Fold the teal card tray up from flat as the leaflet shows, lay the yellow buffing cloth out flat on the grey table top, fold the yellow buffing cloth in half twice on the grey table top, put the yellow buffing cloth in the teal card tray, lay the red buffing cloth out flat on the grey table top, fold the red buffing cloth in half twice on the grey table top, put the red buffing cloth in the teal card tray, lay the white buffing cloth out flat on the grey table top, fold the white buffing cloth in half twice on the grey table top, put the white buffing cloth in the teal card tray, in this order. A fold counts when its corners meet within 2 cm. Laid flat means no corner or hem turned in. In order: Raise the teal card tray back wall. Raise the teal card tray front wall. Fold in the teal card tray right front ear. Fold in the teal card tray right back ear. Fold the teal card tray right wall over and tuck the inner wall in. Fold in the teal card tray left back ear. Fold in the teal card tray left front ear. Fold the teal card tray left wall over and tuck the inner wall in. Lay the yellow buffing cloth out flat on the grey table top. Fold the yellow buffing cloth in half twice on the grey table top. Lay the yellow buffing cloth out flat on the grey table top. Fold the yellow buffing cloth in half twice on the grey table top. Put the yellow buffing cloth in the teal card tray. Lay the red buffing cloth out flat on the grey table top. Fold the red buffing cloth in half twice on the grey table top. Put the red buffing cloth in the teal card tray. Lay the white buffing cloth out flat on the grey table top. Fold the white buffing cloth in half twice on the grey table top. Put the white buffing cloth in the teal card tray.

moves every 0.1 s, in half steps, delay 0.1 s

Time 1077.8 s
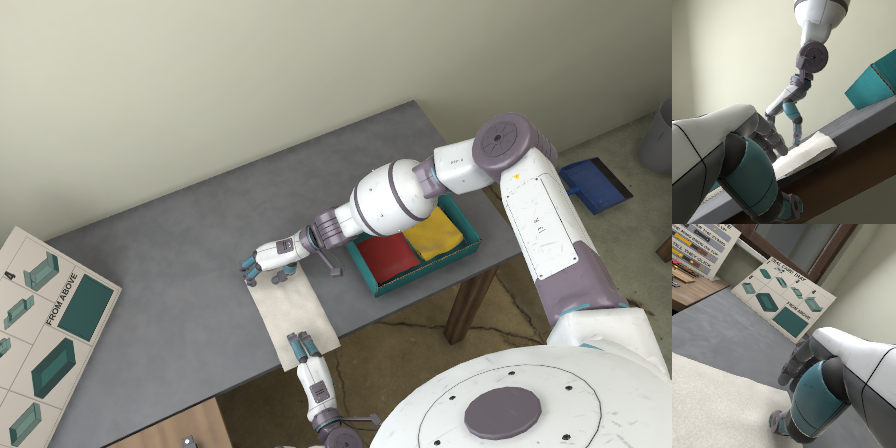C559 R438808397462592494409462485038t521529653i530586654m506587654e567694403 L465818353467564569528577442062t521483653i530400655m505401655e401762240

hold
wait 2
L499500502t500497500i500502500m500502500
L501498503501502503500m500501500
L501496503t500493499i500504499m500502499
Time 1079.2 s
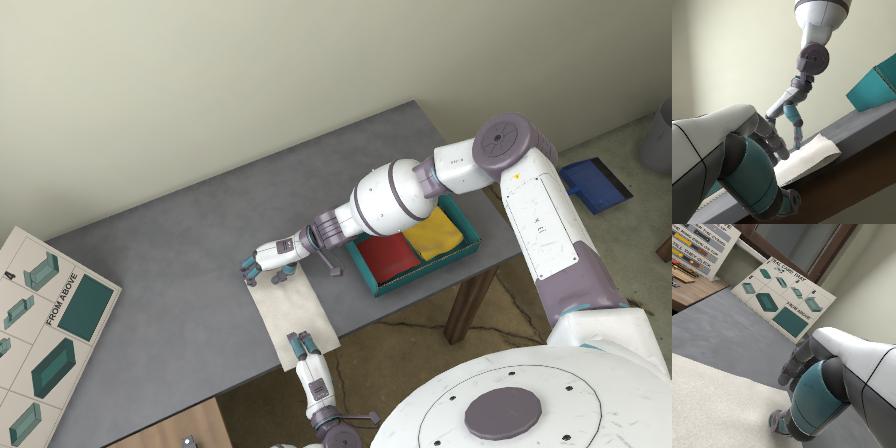C559 R438808397462592494409462485037t521529653i530586654m506587654e567694403 L465816353467564569528577442044t522475653i530411655m506410654e400761240

L502496496t500495500i500505500m500505500
L502496496i500505500m500505500
L502496496t500495500i500505500m500505500
L502496496i500505500m500505500
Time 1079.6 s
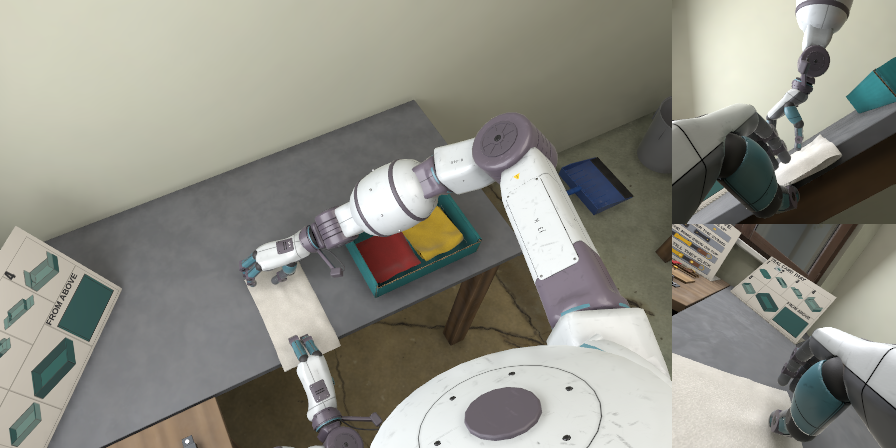C559 R439808397462592494409462485037t521529653i530586654m506587654e567694403 L465815352467564569528577442033t522470653i530417655m506416654e400761239

Rt499499500 L502496496t500495500i500505500m500505500e497496505
L502496496t499496500i500505500m500505500
L502496496t499494500i500505500m500505500
L503498495i500505500m500505500
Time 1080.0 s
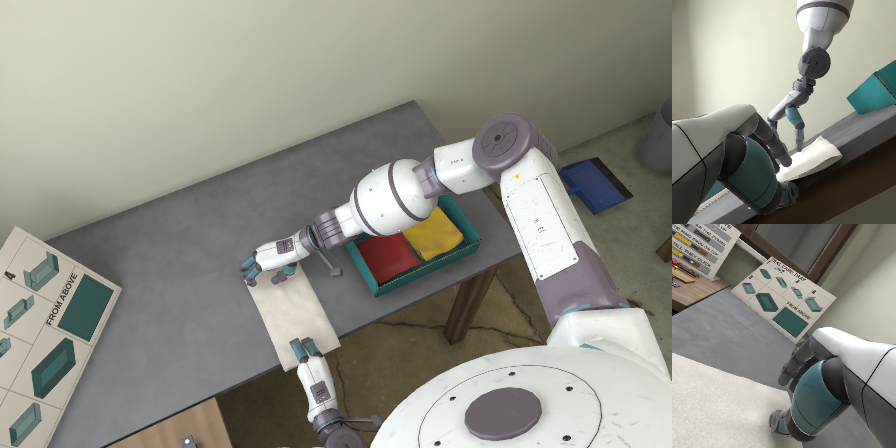C559 R439808397462592494409462485037t521529653i530586654m506587654e567694403 L466814351467564569527577442020t521464653i530424655m506424655e399760240

L503498495t500495500i500505500m500505500
L502498496t500495500i500506500m500505500
L502498496t500495500i500506500m500505500
Lt500495500i500506500m500505500
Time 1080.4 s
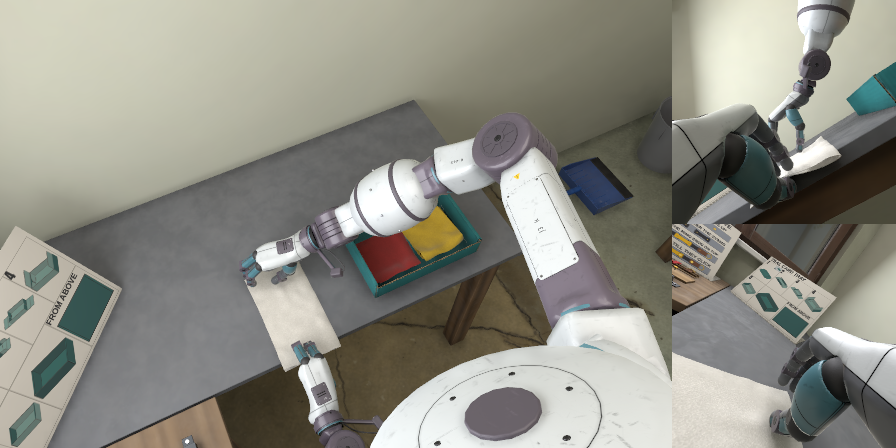C559 R439808397462592494409462485037t521529653i530586654m506587654e567694403 L466813350467564569528577442009t521459653i530430655m506429655e399760239

Rt500498500 Lt500495500i500506500m500506500
L500500500t500495500i500506499m500506500
Lt500494500m500505500
Lt500493500
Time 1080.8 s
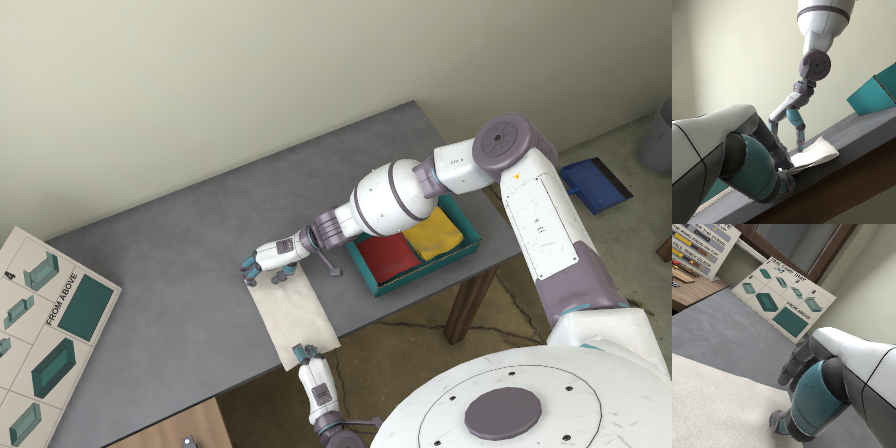C559 R438808397462592494409462485037t521529653i530586654m506587654e567694403 L466813350467564569527577442000t521454654i530436655m506436655e399761239

Lt500495499i500504499m500503499
Lt501490497i500508498m501505498
Lt501487495i499510496m501506497
Lt501486495i499510496
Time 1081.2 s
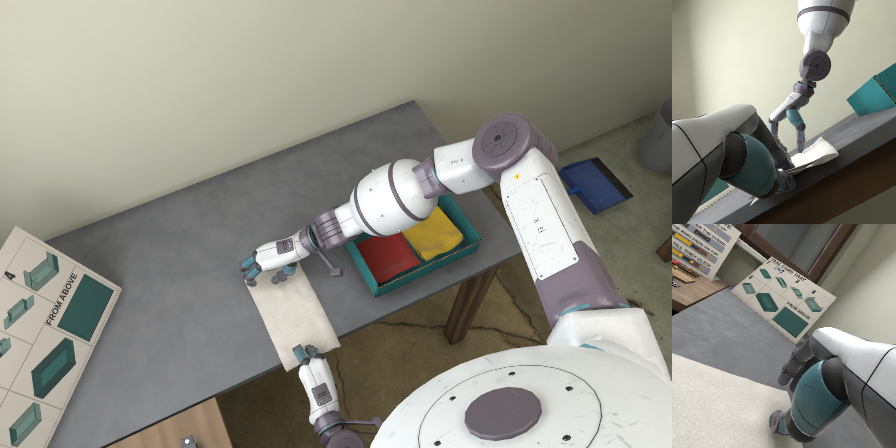C559 R438808397462592494409462485038t521529653i530586654m506587654e567694403 L466813350467564569527577442000t521454655i530436655m505437656e399761239

hold
hold
hold
L498492504495500497500
L495482509491500495500
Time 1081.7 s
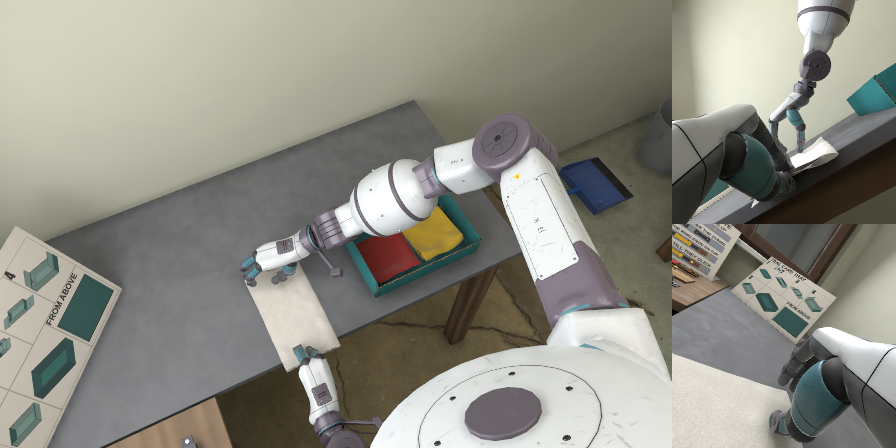C559 R438808397462592494409462485038t521529653i530586654m506587654e567694403 L466813350467564569527577442000t521455654i530439654m506438655e399760239

R500500500 L492470514486500492500
R502496501 L490464518481500492500
R504490502500502500500t501499501 L490462519480500491500e478470515
R507486504 L489462521481500490500
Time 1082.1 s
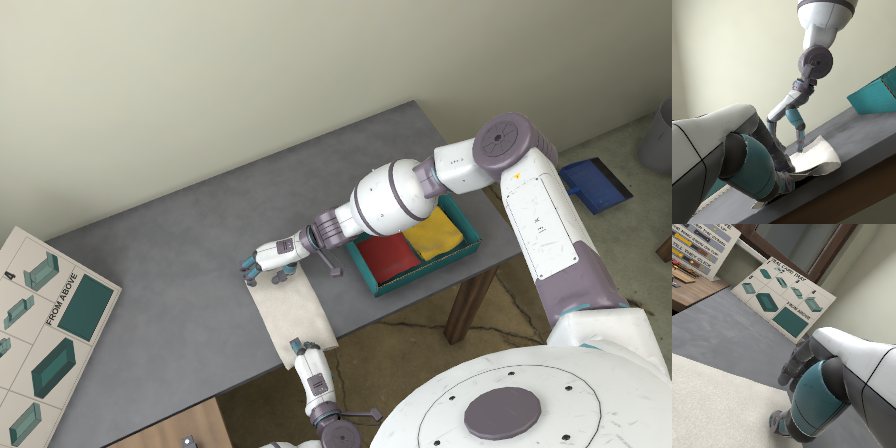C559 R439808397462592494409462485038t521528653i530586654m506587654e567694403 L465808352470572563531570435000t520455654i530440654m506440654e396757239

R509482505498502499500t500501500 L490464522481500489500
R512478504498502499500 L489468524481500490500
R513476505 L487470525480500491500e481470526
R517476507501502498500 L487470525480500491500
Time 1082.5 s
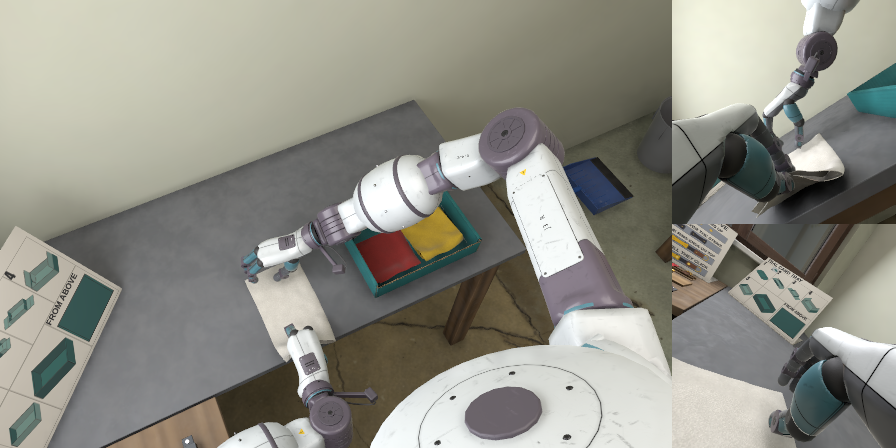C559 R441804398463593494408462487038t521528653i530586654m506587654e571690403 L463800357476583550536556425000t520455654i530440654m506440654e391750245

R520476509501504498500 L487474525480500491500
R528478511499508497500i500501500 L487478527482500490500
R535476515499508497500 L486482526482500490500
R541476517500508496500m500501500 L487482525482500490500e488472530
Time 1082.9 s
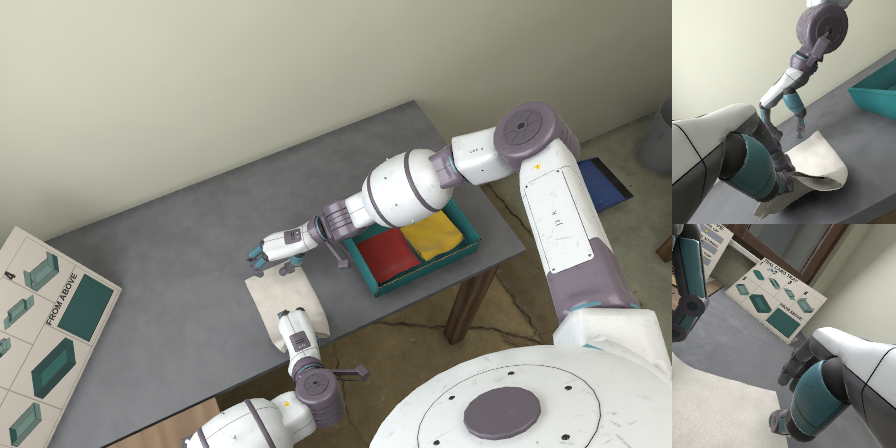C559 R445800400464593495408463490038t521529653i530587654m506587654e577688404 L461796361481590540538544419000t520455654i530440654m506440654e389746248

R542476518500510496500 L486484526481500492500
R542478516499510497500t500499500i500501500 L487488527483500493500
R542478518499508497500 L487488527484500491500
R540478519500508496500 L488488526482500490500
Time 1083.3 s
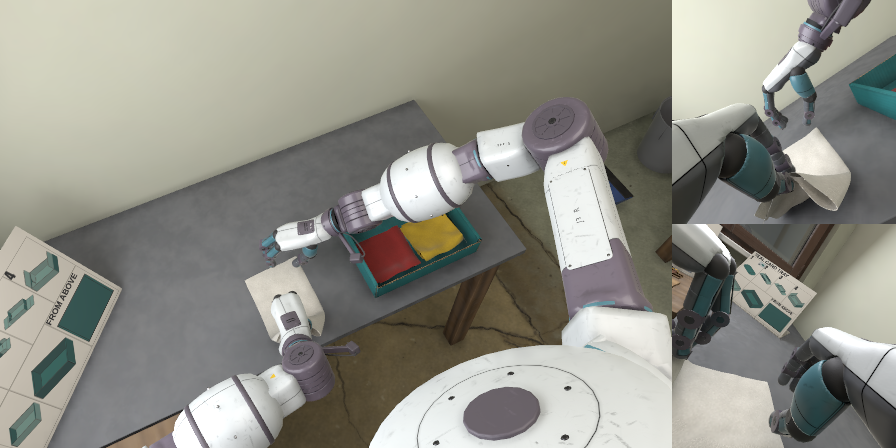C559 R454795404466594498406466496039t521528653i530588654m506588654e588687404 L458793366486595528541531414000t520455654i530440654m506440654e387740254

R541478517500510496500 L486486526481500492500e494472531
R542482516500510496500t500499500i500501500m500501500 L487488525481500492500
R542482516500510496500 L487488527484498491500
R539484512499510493500t500499500i500501500m500502500 L487494527482498490500
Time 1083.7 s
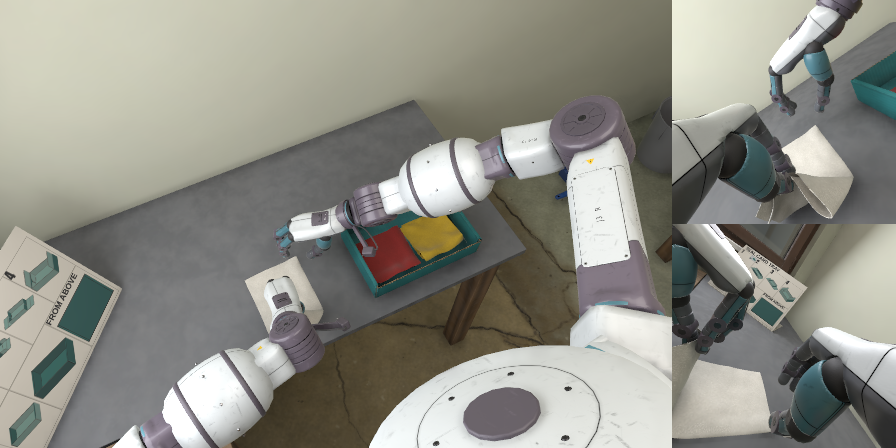C559 R464790408469595501405469503041t521527653i530589654m506589654e602685402 L455791372493599514542515411000t520455654i530440654m506440654e386735261

R535486510499510493500t500499500 L485498528480500491500
R534486509499512493500t500498500i500501500 L484502530480500491500e500478534
R535488507498512492500 L484504530481500490500
R532486508498512492500i500501500m500501500 L485504528481500490500
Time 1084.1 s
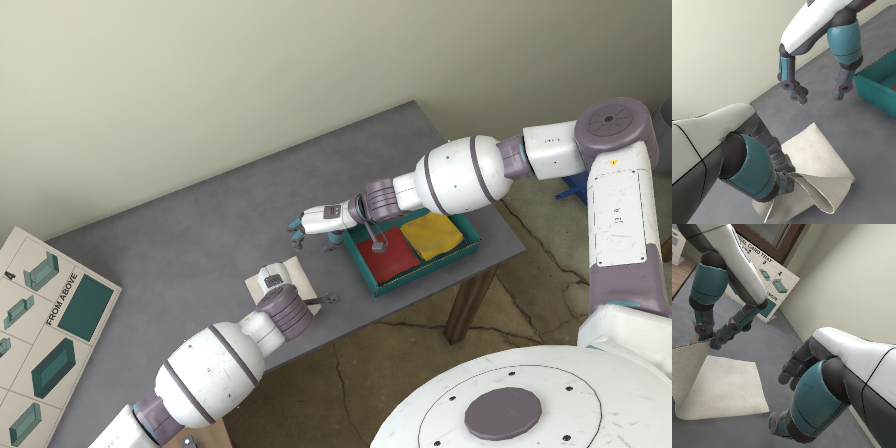C559 R471787410473596502404473510043t521526653i530590654m506590654e608685400 L453791376499600501543502410000t519455654i530440654m506440654e386732266

R530488507500512491500i500501500 L485504528481500490500
R533492506499512490500t500499500i500502500m500501500 L485506528481500489500
R530490507498512492500i500501500 L484506530480500491500
R527490508499512493500t500498500i500501500m500501500 L484506530480500491500
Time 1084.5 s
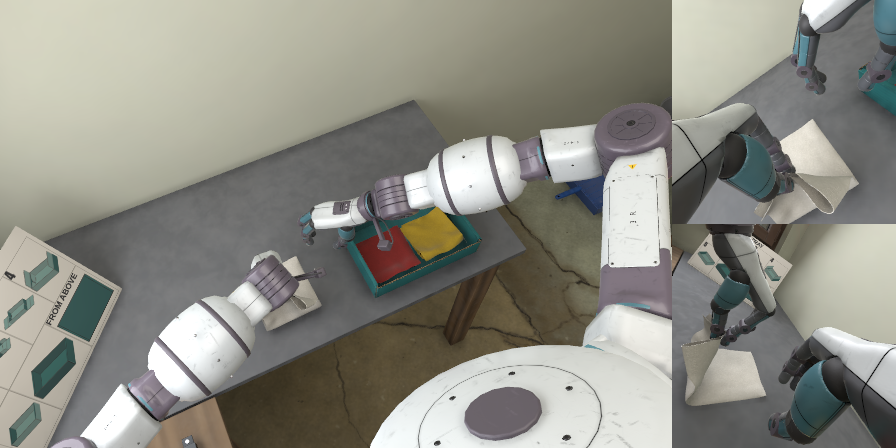C559 R478785411480598503404479519045t521525653i530591654m506591654e615685398 L450792382506599487543485411000t519455654i530440654m506440654e387729273

R524494502499510493500 L484510530481500489500e511488538
R521494500498508492500i500501500m500501500 L486514529481500490500
R516496500498508492500i500501500m500501500 L485514528481500492500
R514498499498506492500t500499500i500501500m500502500 L485516528481500492500
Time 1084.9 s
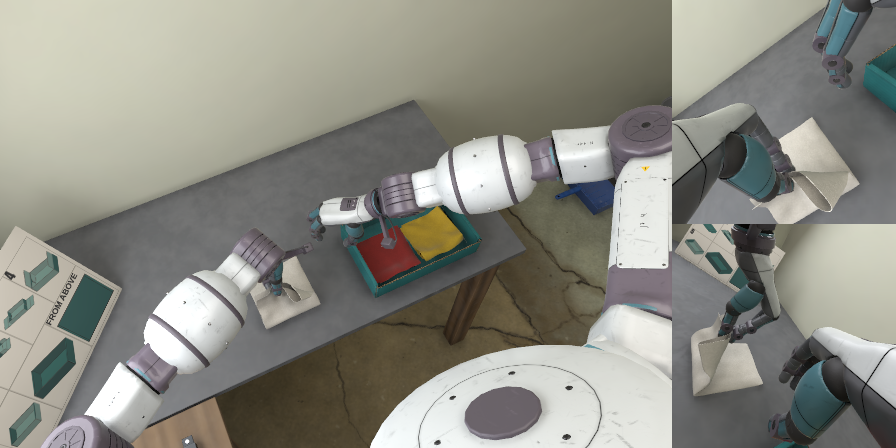C559 R483783412485599503405485527048t521524653i530592654m506592654e620685396 L447794387513595472541469414000t519455654i530440654m506440654e390727281

R515500497498506492500i500501500 L485518528481500490500
R514498499499508493500t500499500i500501500 L487518527481500489500
R511500497499508493500t500499500i500501500 L486518526481500492500
R509500496498506495500 L487516525481500492500
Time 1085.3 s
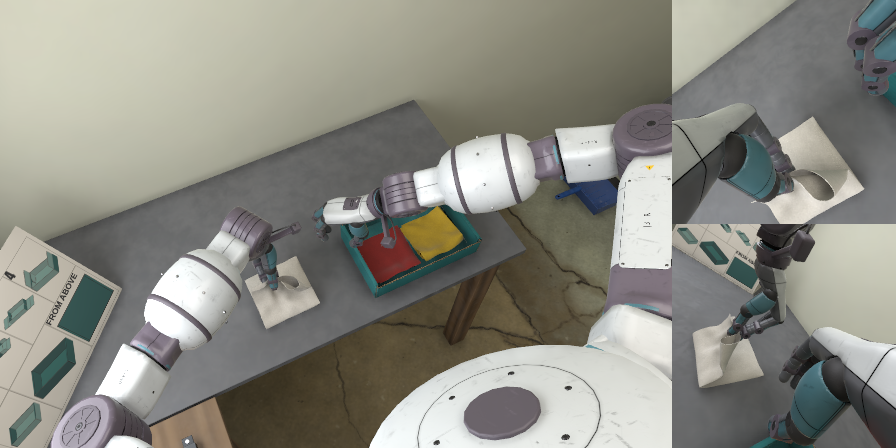C559 R487783412490600503406490532050t521523653i530593655m506594654e621684396 L445797392520589459538454420000t519455654i530440654m506440654e395727289

R506500497497504496500 L488518523481500492500
R504502500 L489520521480500491500
L489520524480500491500
R502500501 L489520524481500492500
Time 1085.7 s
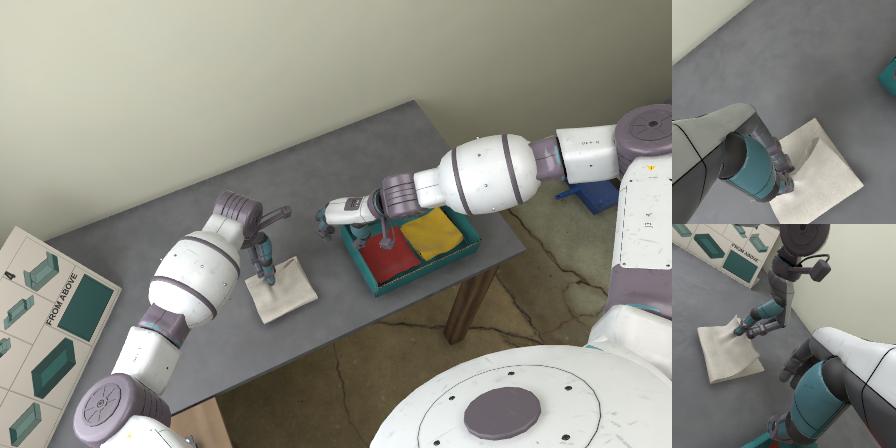C559 R488783411493600502407493535051t521522653i530594655m506594654e621684396 L442801397525580446535440427000t519455654i530440654m506440654e401728298

L490518518486500492500
L493512512489500494500
L494506506
L499502502
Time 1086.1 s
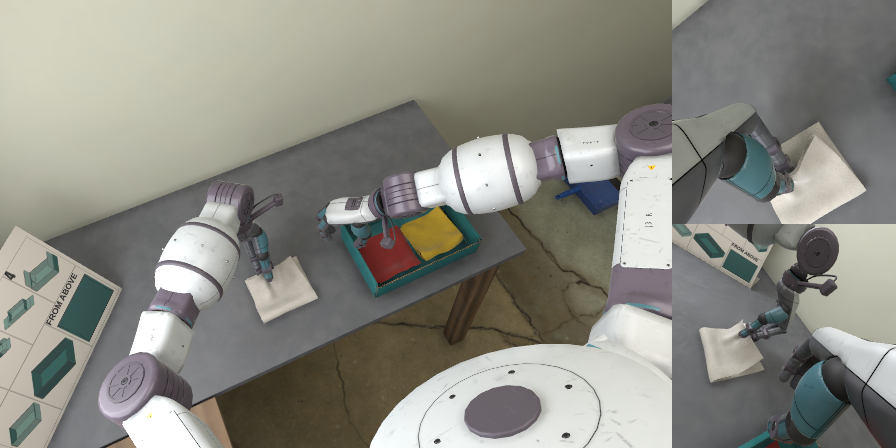C559 R489783412493600502407493535051t521522653i530594655m506594654e622684396 L441804400530572437531430435000t519455654i530440654m506440654e409728306

hold
hold
hold
hold
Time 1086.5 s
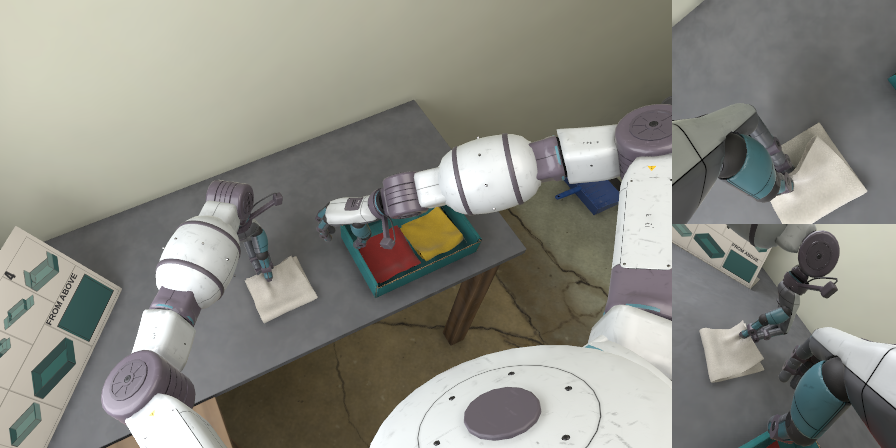C559 R489783411493600502407493535051t521522653i530594655m506594654e622684396 L440804400530572437531430435000t519455654i530440654m506440654e409728306

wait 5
L499502502498500499500
L498504504
L498506508496502500500
L497506510494504499500
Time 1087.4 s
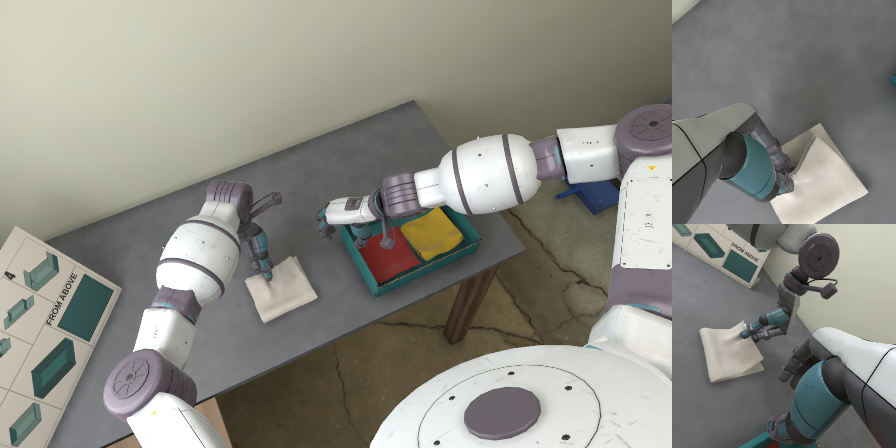C559 R489783411493600502407493535051t521522653i530594655m506594654e622684396 L440805401530571436530430436000t519455654i530440654m506440654e410728307

L496508511493506496500
L494508511495506497500
L494508511494504499500
L493508512494504499500
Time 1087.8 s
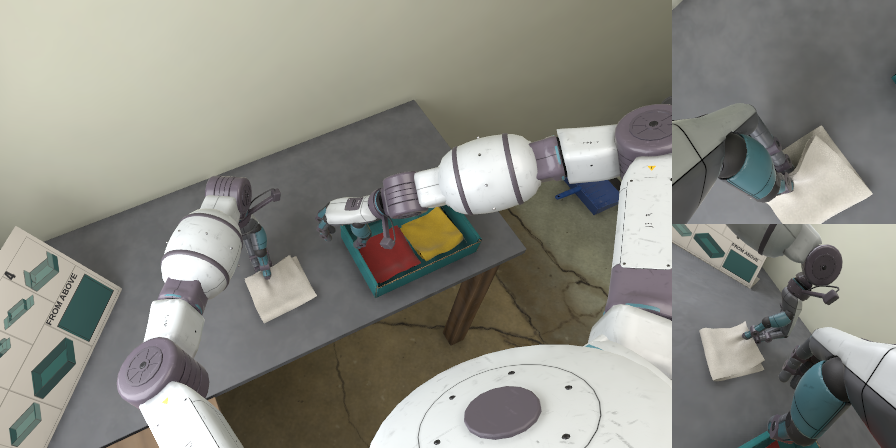C559 R489783411493600502407493535051t521522653i530594655m506594654e622684396 L439806403529567432527426438000t519455654i530440654m506440654e414728312

L496508511
L498506508498504499500
hold
hold
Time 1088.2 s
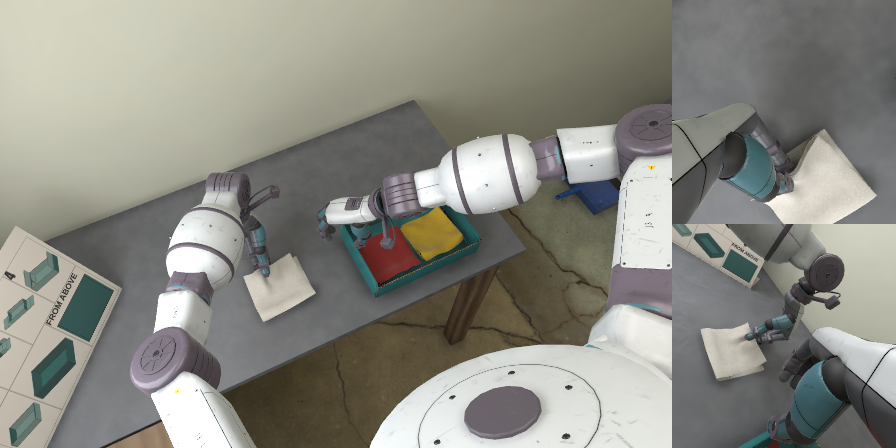C559 R489783411493600502407493535051t521522653i530594655m506594654e622684396 L438808405528565429524424440000t519455654i530440654m506440654e419727316

hold
L500498500498500499500t503486496i500505498m500502498
Lt502489497i500501499m500499499
L502498501t502496499i500493501m500493500
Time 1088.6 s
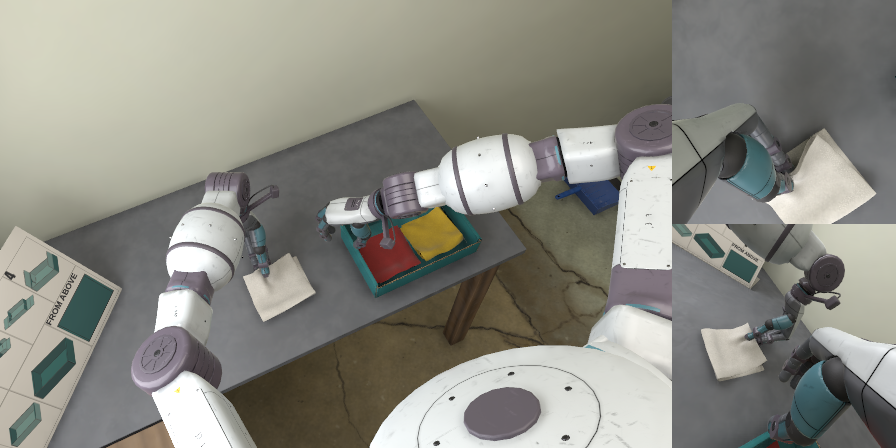C559 R488783411493600502407493535051t521522653i530594655m506594654e622684396 L438807405528564429524423440000t520455654i530440654m506439654e420727316

L500498500t502495499i500495501m500496501
L500496500t503498499i499494500m500493501
L500496500t503495499i500489501m500499500
L500496500t503499499i500485500m500496500
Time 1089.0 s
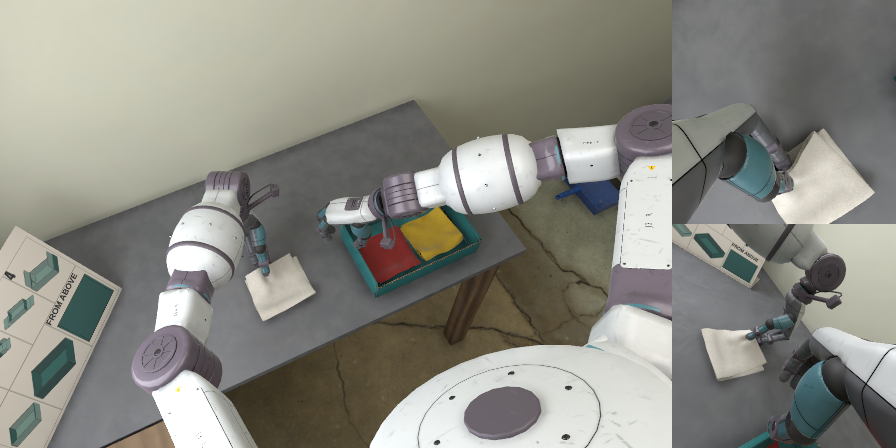C559 R489783411493600502407493535051t521522653i530594655m506594654e622684396 L438807405528564429524423440000t520453654i530435655m506433655e420727317

Lt502504499i500487498m500494500
Lt500509500i500494499m500491500
Li500499500
Lt499505501i500501501
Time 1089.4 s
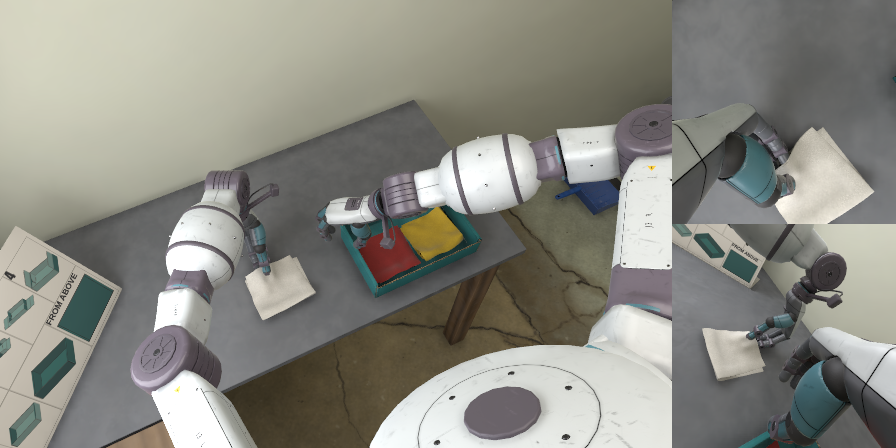C559 R489783411493600502407493535051t521522653i530594655m506594654e622684396 L438806405528564429524423441015t522459653i530421654m506424654e419726317

hold
Li500501500
Lt500501500i501500500m500499500
L499498502t500503500i500498500m500497500
L497496505t500501500i500499500m500499500
L494492511t500503500i500497500m500496500e505486512
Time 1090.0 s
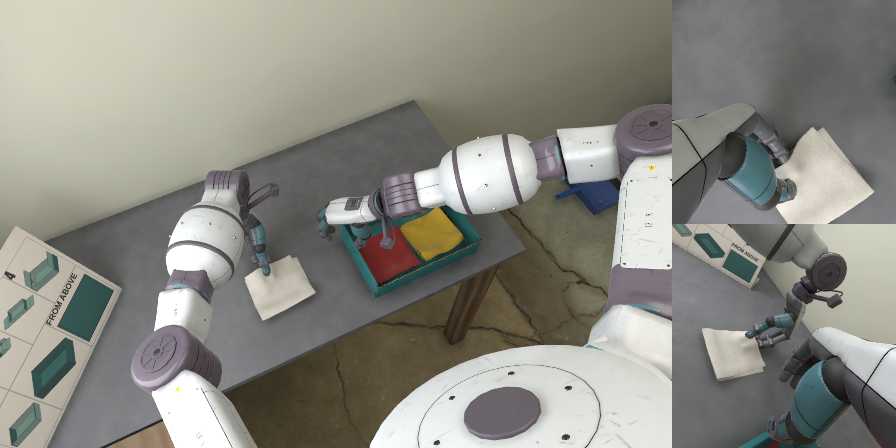C559 R489783411493600502407493535051t521522653i530594655m506594654e622684396 L438806405528564429524423441021t521463654i530421655m506421655e420726317

L494492515502500501500t500501500i500499500m500499500
L492492519504500502500t500504500i500496500m500496500
L492494519507502504500t500501500i500499500m500499500
L489490517511502504500t500504500i500497500m500497500
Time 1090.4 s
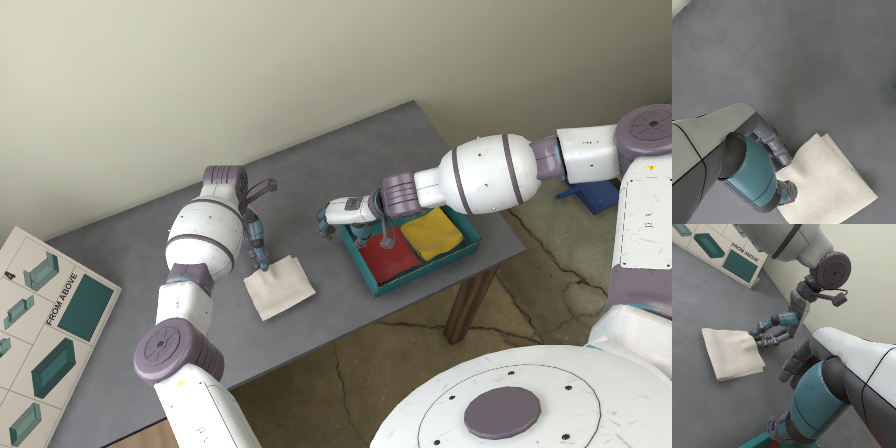C559 R489783411493600502407493535051t521522653i530594655m506594654e622684396 L437805408528565430524424439026t521465654i530419655m506418655e421724319

L489484512515502506500t500501500i500499500m500499500
L489476503519504506500t500504500i500496500m500496500
L490468497525508509500t500501500i500499500m500499500
L489468492526510507500t500504500i500497500m500497500
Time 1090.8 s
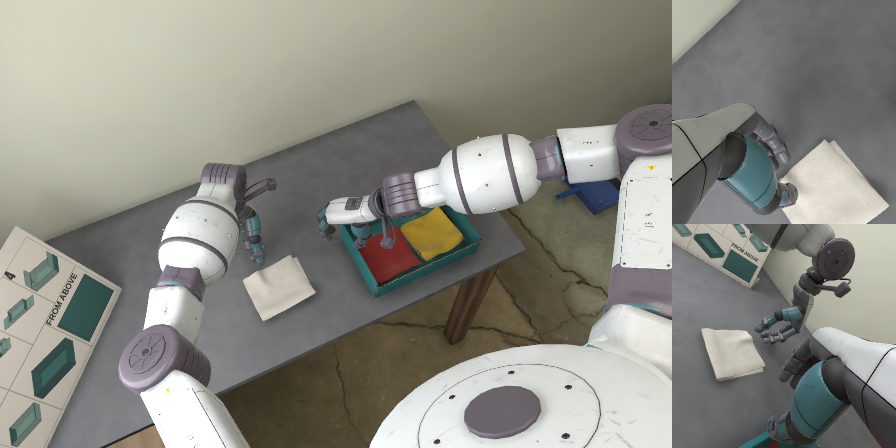C559 R489783411493600501407493535051t521522653i530594655m506594654e622684396 L434800411521577439526436428033t521468654i530415655m506415655e412723313

L491470488526512507500t500505500i500495500m500496500
L487482482523514503500m500496500
L484490475522518501500t500500499i500501500m500501500e448500440
L480496471521520500500t500501500i499500500m500499500
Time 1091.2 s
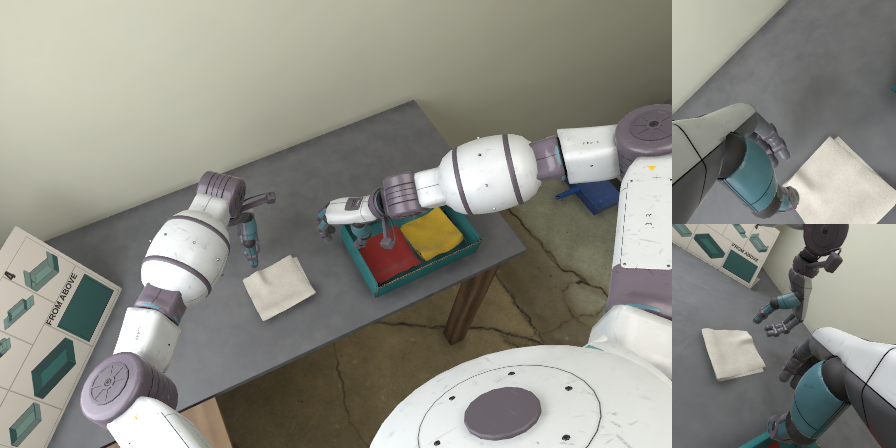C559 R489783411493600501407493535051t521522653i530594655m506594654e622684396 L431796408512587452519451415040t521472653i530412655m506412655e401722301

L480494469521520500500m500499500
L481494467521520500500t500501500i500499500
L480492469521520500500
L480494469521520500500
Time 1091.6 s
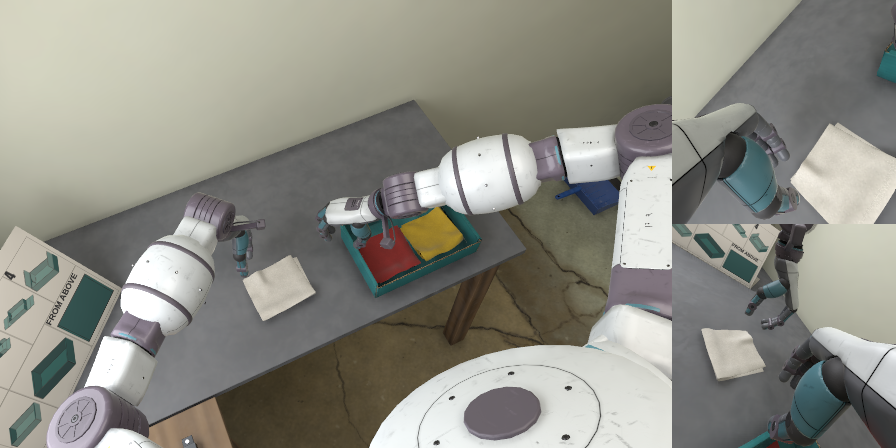C559 R489783411493600502407493535051t521522653i530594655m506594654e622684396 L427795402506593463508463407041t521473653i530412655m506411655e394723290

L482494470521520500500
L482494470521520500500
L480494469521520500500t500499500m500501500
L478494470521520500500
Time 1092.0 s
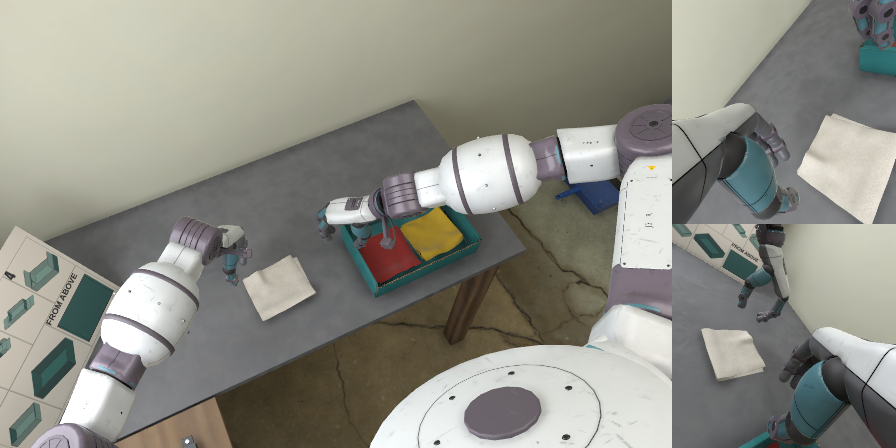C559 R489783411493600501407493535051t521522653i530594655m506594654e622684396 L423794397500598478494478403041t521473653i530412655m506411655e386724277

L479496468519520499500e474496436
L478496465520520497500
L477496463521520495500i500501500
L477500458520520493500
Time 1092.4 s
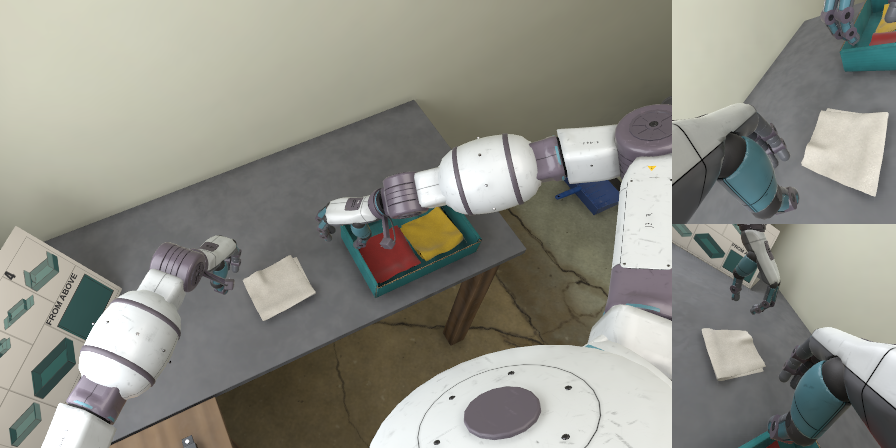C559 R489783411493600501407493535051t521522653i530594655m506594654e622684396 L418793390499600493479493403040t521472653i530412655m506412655e381724263

L476502457520520493500
L475500454520520493500m500501500
L475500454519520490500
L475500454519520490500t500499500
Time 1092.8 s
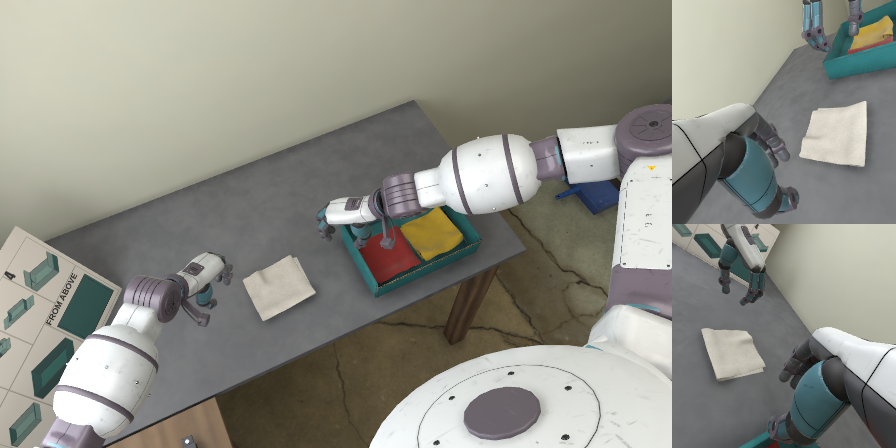C559 R489783411493600502407493535051t521522653i530594655m506594654e622684396 L414792382503600508464508407039t521472653i530413655m506412655e377724247

L474500456519520490500
L480502462515516492500
L485502474512512495500e498498465
L493502487
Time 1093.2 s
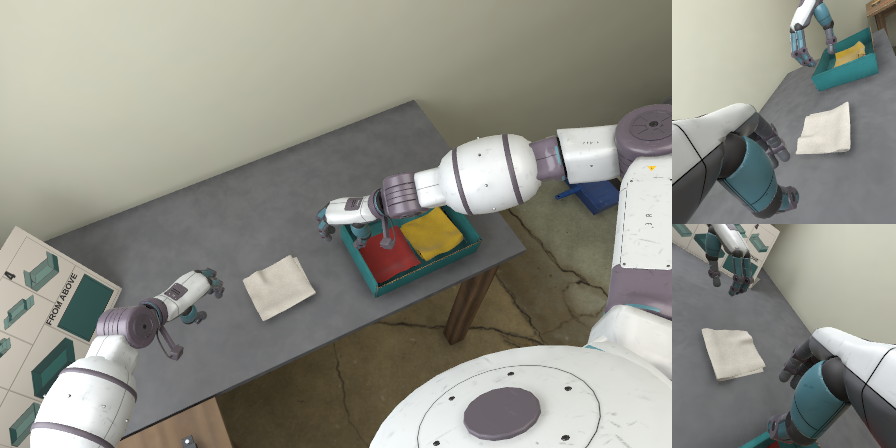C559 R488783411493600502407493535051t521522653i530594655m506594654e622684396 L409792373511597520453523415038t521471653i530413655m506413655e376724232

L496500498501502498500
hold
hold
R491502488501506498500 L500500500
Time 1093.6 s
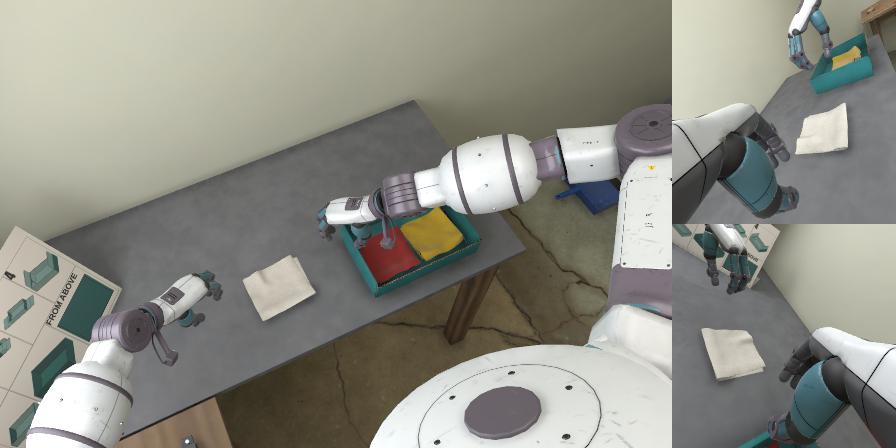C559 R489783411493600501407493535051t521522653i530594655m506594654e622684396 L409792373511597521452524415038t521471653i530413655m506413655e376723231

R481506476499512497500
R469510460497520496500
R463512450497526496500
R461514447500530496500e449536514
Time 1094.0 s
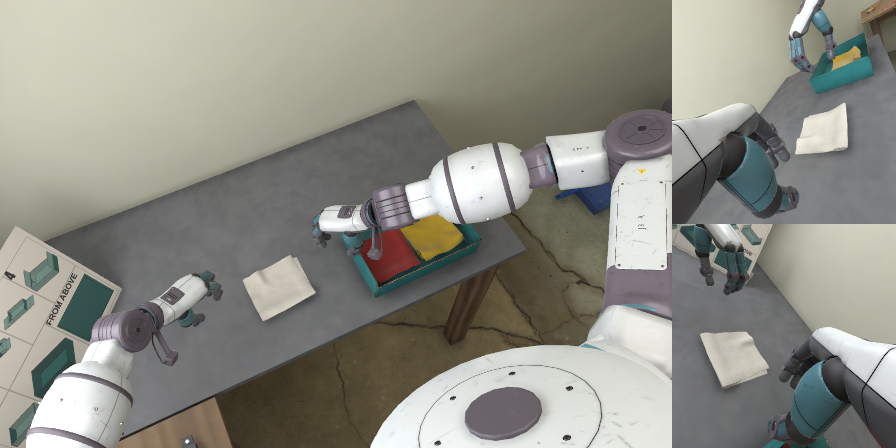C559 R484784406496600501411496545051t521522653i530594655m506594654e619688397 L409792373511597521452524415038t521471653i530413655m506413655e376723231

R461516447500530496500
R457516449500528496500
R456520451498528495500
R450522457498526495500e419534511
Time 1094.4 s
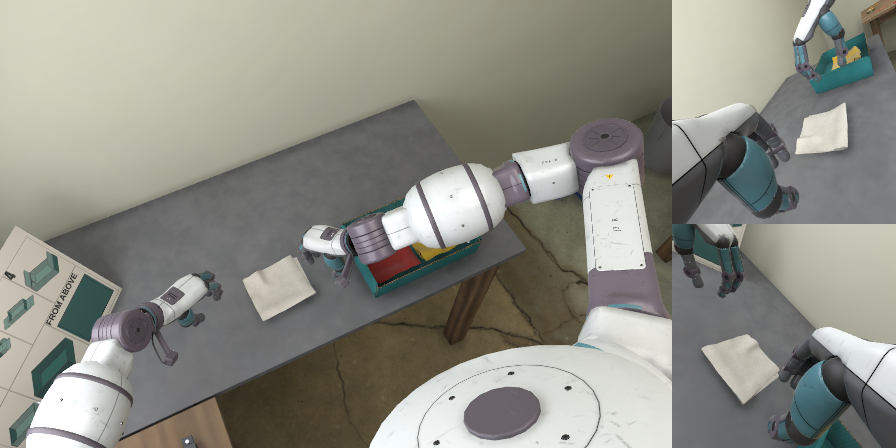C559 R476788395499600500422499563051t521522653i530594655m506594654e607696399 L408792373511597521452524415038t521471653i530413655m506413655e376724231

R445526463499524497500
R438526467499524497500e411534504
R439530465499522497500
R441534470499522497500
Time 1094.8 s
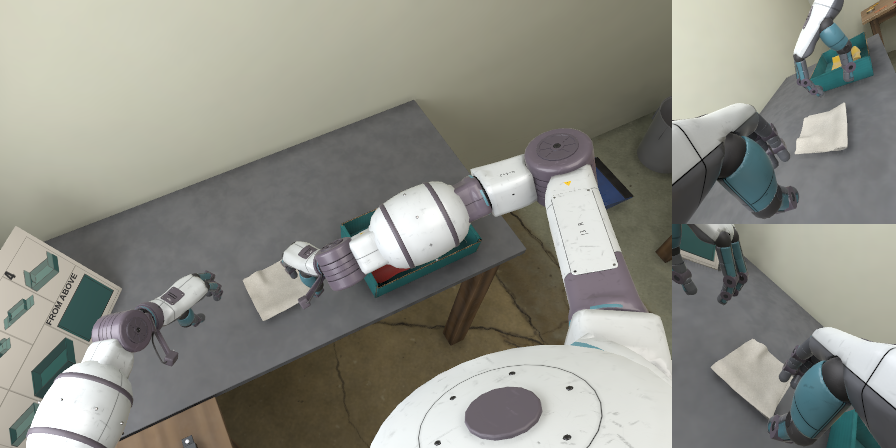C559 R464793387501600498435502576051t521522653i530594655m506594654e590704401 L409792373512597521452524415038t521471653i530413655m506413655e376723231

R445542475498522499500e418540492
R455548482498518499500
R468550487501514498500
R482548490
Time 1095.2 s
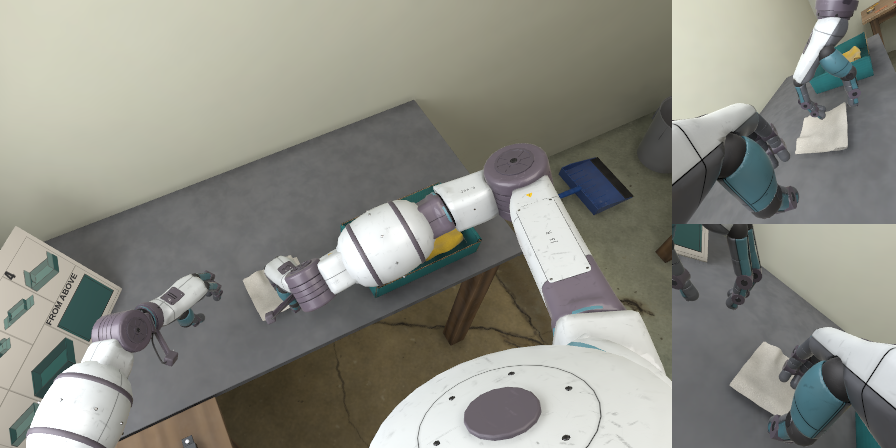C559 R454802382502600497447504585051t521522653i530594655m506594654e573712399 L408792373511597521452524415038t521471653i530413655m506413655e376723231

R492538493502504501500
R499522497e493510496
hold
hold
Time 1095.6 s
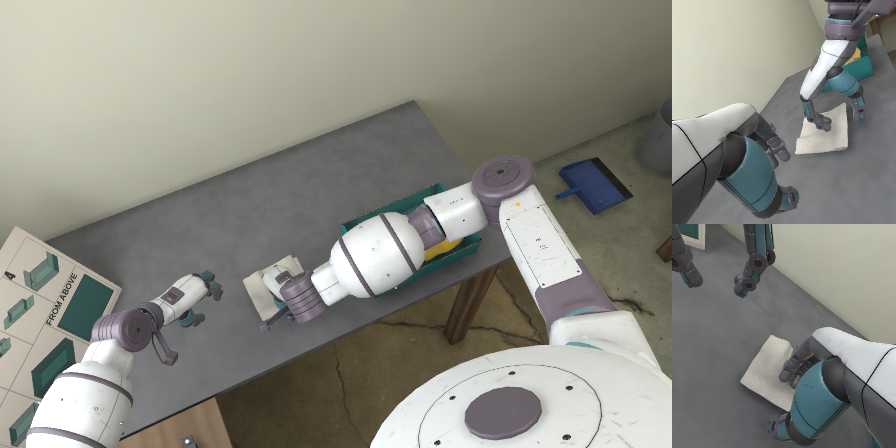C559 R452809381502600497450503586051t521522653i530594655m506594654e569718397 L409792373511597521452524415038t521471653i530413655m506413655e376723231

hold
hold
R500502500
R500504500500502500500
hold
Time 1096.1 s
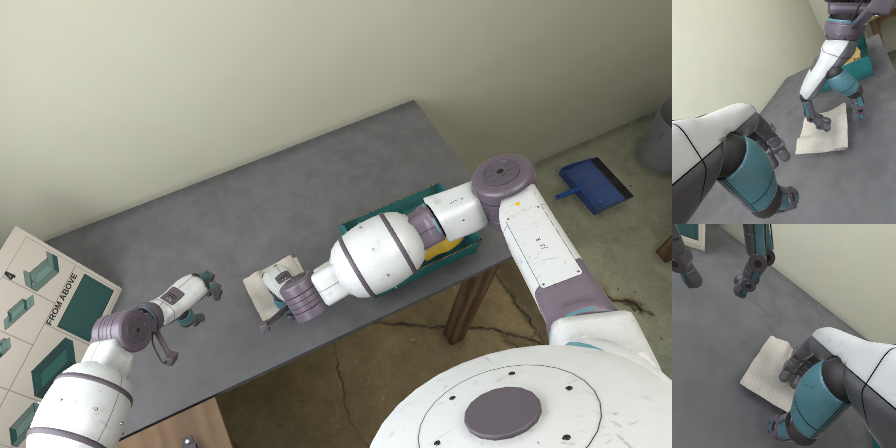C559 R452809381502600497450503586051t521522653i530594655m506594654e569717397 L408792373512597521452524415038t521471653i530413655m506413655e376723231

R500502500
R500502500
R500504500
R500504500
R500504500
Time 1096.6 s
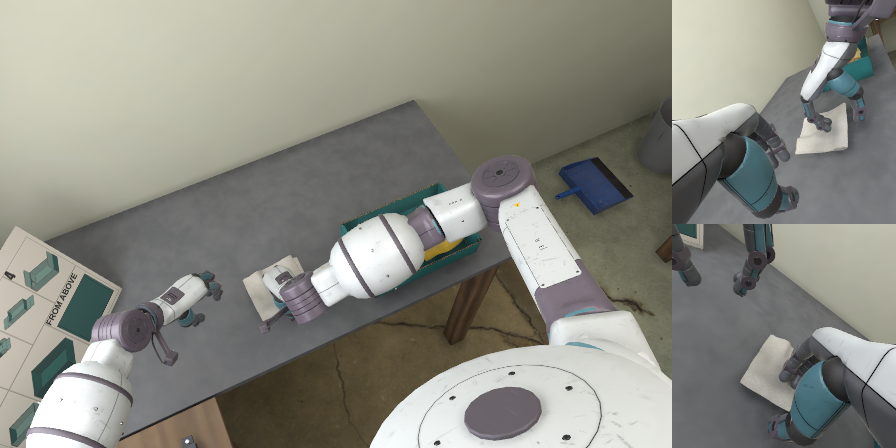C559 R452810381502600497450503587051t521522653i530594655m506594654e568718397 L409792373512597521452524415038t521471653i530413655m506413655e376723231

hold
R500504500
hold
R501504498
